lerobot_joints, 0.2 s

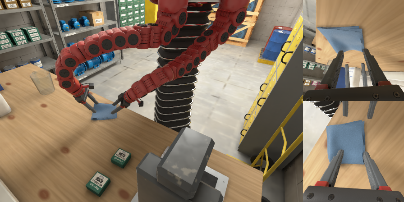R joints 58 31 11 -6 -7 -31 26, 221 -627 984, -17 38 -91, 94 -20 -26, 48. L joints -76 21 7 6 47 -20 -46, 243 -523 974, -33 -63 -71, 95 -20 -26, 48. Torso joints 832. Camera 976 -476 1583, -77 19 -62, 22 98 2
{"right_j1.pos": 58.2, "right_j2.pos": 31.4, "right_j3.pos": 11.3, "right_j4.pos": -6.1, "right_j5.pos": -7.4, "right_j6.pos": -31.1, "right_j7.pos": 25.6, "right_grip.pos": 60, "left_j1.pos": -75.9, "left_j2.pos": 20.6, "left_j3.pos": 6.8, "left_j4.pos": 5.6, "left_j5.pos": 47.2, "left_j6.pos": -20.5, "left_j7.pos": -45.5, "left_grip.pos": 60, "t1.pos": 832.0}

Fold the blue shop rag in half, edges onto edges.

{"right_j1.pos": 58.0, "right_j2.pos": 31.9, "right_j3.pos": 11.2, "right_j4.pos": -6.1, "right_j5.pos": -7.8, "right_j6.pos": -31.7, "right_j7.pos": 25.9, "right_grip.pos": 60, "left_j1.pos": -76.2, "left_j2.pos": 20.6, "left_j3.pos": 7.4, "left_j4.pos": 6.4, "left_j5.pos": 47.0, "left_j6.pos": -21.4, "left_j7.pos": -43.5, "left_grip.pos": 60, "t1.pos": 831.7}
